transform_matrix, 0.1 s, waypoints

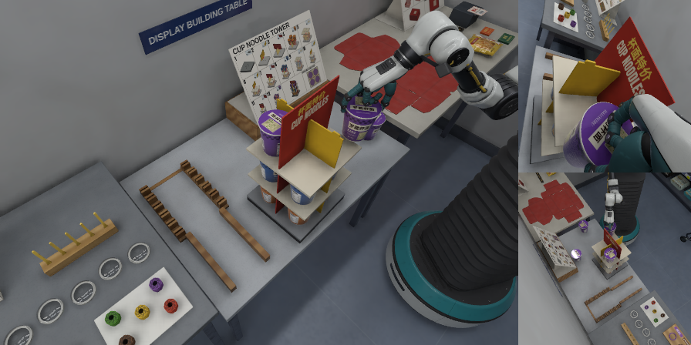R 621 -212 403, -1 0 -100, 100 -5 -1, 45, tips 17 15 125, 19 35 73, 4 114 124, -10 40 66, -21 39 59. Base. Camera 1049 348 975, -13 -58 -80, -98 22 0
matrix: 0.054 0.999 -0.008 0.621 0.999 -0.054 0.002 -0.212 0.001 -0.008 -1.000 0.403; gripper: 0.045; thumb: 0.017 0.015 0.125; index: 0.019 0.035 0.073; middle: 0.004 0.114 0.124; ring: -0.010 0.040 0.066; little: -0.021 0.039 0.059
base: 0.000 0.000 0.000

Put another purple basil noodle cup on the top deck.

matrix: 0.047 0.999 -0.001 0.679 0.999 -0.047 0.003 -0.194 0.003 -0.001 -1.000 0.399; gripper: 0.031; thumb: 0.017 0.034 0.122; index: 0.019 0.035 0.072; middle: 0.005 0.098 0.127; ring: -0.010 0.040 0.065
base: -0.001 0.000 -0.001
